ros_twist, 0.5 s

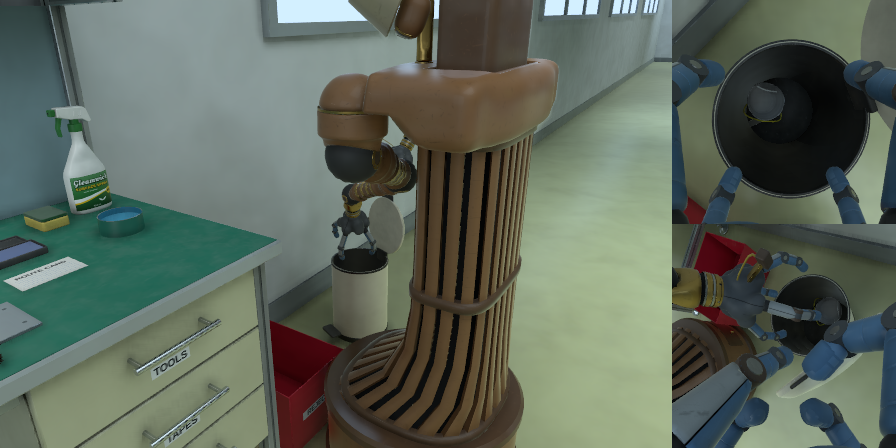R 497 -615 661, 25 56 -79, -32 -72 -62, 15, tips 0 0 178, 34 0 132, 0 35 132, -34 0 132. L 558 -478 430, 22 -36 -91, -5 -93 36, 156, tips 0 88 179, 87 0 179, 0 -87 179, -87 0 179. Camera -545 1181 1307, 54 -75 -37, -82 -58 -2

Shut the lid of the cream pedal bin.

right_twist: {linear: {x: -0.004, y: 0.009, z: -0.068}, angular: {x: 0.00, y: 0.00, z: 0.00}}
right_gripper: {position: 0.015}
right_thumb: {thumb_x: 0.000, thumb_y: 0.000, thumb_z: 0.000}
right_index: {index_x: 0.000, index_y: 0.000, index_z: 0.000}
right_middle: {middle_x: 0.000, middle_y: 0.000, middle_z: 0.000}
right_ring: {ring_x: 0.000, ring_y: 0.000, ring_z: 0.000}
left_twist: {linear: {x: 0.071, y: 0.175, z: 0.110}, angular: {x: 0.12, y: 0.18, z: -0.02}}
left_gripper: {position: 0.156}
left_thumb: {thumb_x: 0.000, thumb_y: 0.000, thumb_z: 0.000}
left_index: {index_x: 0.000, index_y: 0.000, index_z: 0.000}
left_middle: {middle_x: 0.000, middle_y: 0.000, middle_z: 0.000}
left_ring: {ring_x: 0.000, ring_y: 0.000, ring_z: 0.000}
